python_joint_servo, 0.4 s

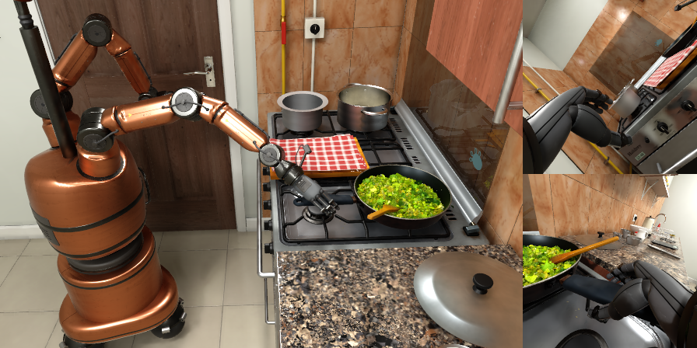R joints 37 56 -53 57 1 5 86, 366 -852 956, 51 -42 -75, -47 -87 16, 58, tips 13 4 105, 18 75 105, 3 75 105, -10 75 102. L joints -49 50 -25 126 -16 -65 7, 465 -157 1003, 49 -50 -71, -50 50 -71, 61, tips 12 -2 104, 18 -76 106, 3 -76 105, -11 -76 102. Torso joints 106. Camera -450 -1411 1707, 58 60 -55, 70 -71 -3
right.servo_j([0.654, 0.978, -0.918, 0.999, 0.017, 0.079, 1.500])
right.gripper.move(0.058)
right.move_thumb(0.013, 0.004, 0.105)
right.move_index(0.018, 0.075, 0.105)
right.move_middle(0.003, 0.075, 0.105)
right.move_ring(-0.010, 0.075, 0.102)
left.servo_j([-0.862, 0.865, -0.440, 2.199, -0.284, -1.136, 0.124])
left.gripper.move(0.061)
left.move_thumb(0.012, -0.002, 0.104)
left.move_index(0.018, -0.076, 0.106)
left.move_middle(0.003, -0.076, 0.105)
left.move_ring(-0.011, -0.076, 0.102)
torso.move(0.106)

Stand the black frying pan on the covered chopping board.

right.servo_j([0.671, 1.032, -0.930, 0.957, 0.037, 0.075, 1.520])
right.gripper.move(0.056)
right.move_thumb(0.013, 0.005, 0.105)
right.move_index(0.018, 0.074, 0.105)
left.servo_j([-0.862, 0.867, -0.439, 2.197, -0.283, -1.134, 0.125])
left.move_index(0.018, -0.076, 0.105)
left.move_middle(0.003, -0.075, 0.105)
